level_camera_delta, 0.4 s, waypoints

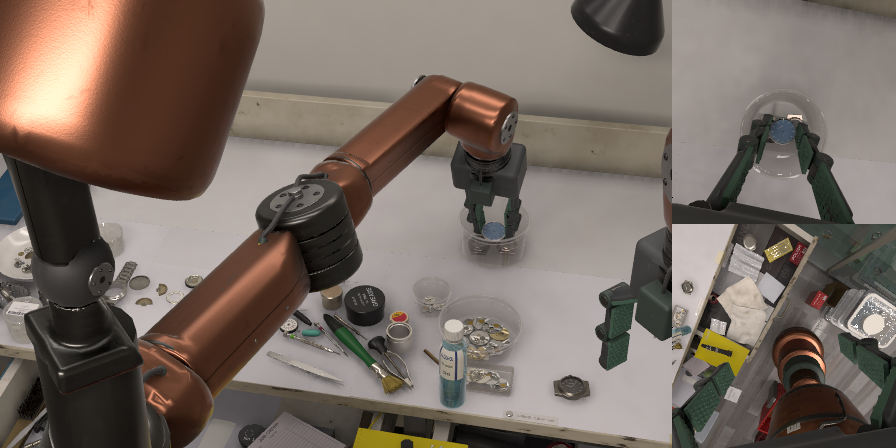R 258 759 662, 0 100 0, 52 0 -85, 138. L 187 1067 1317, 12 94 33, 93 0 -36, 35. Camera 1118, -3 63 78, 100 5 0

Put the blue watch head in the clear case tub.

R500500500 L499512500500500500491
